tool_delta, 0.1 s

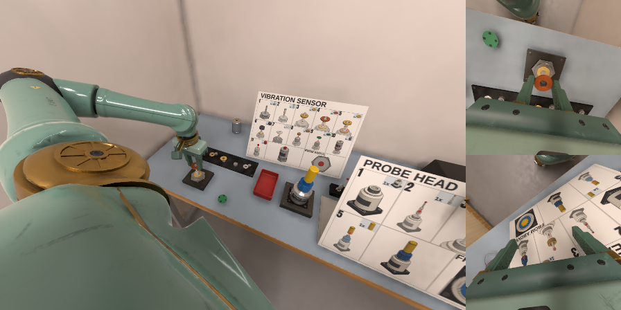R 517 298 81, 0 100 0, -71 0 71, 110. L -147 454 402, 0 100 0, -91 0 42, 35. Base. Head 48 45. Camera 547, 0 71 71, 100 0 0

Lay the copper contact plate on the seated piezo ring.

R500500500 L501500505500500500496 B500500500
